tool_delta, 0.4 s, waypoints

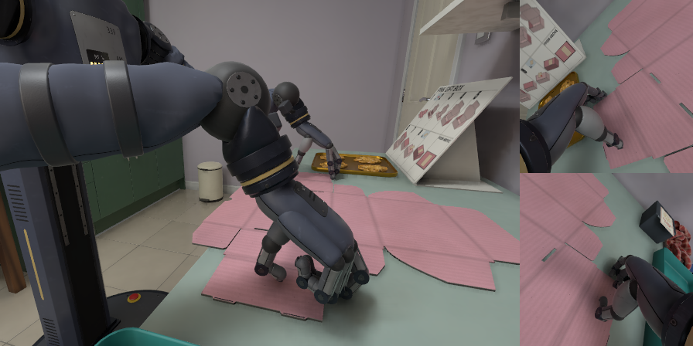R 52 211 250, -13 99 4, 96 14 -26, 27, tips 16 18 107, 16 76 108, 6 44 74, -10 40 66, -22 40 60. L 153 192 700, -8 100 2, -96 -8 26, 93, tips 15 7 124, 21 -100 126, 4 -101 126, -13 -102 122, -28 -100 105. Base. Camera 1011, 0 27 96, 100 -1 0

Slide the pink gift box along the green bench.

R500502502500499499499t500501500i499499501m500500500r500500500l500500500 L500498501500500500503t501500500i500496497m500499500r500500500l500498499 B448500500
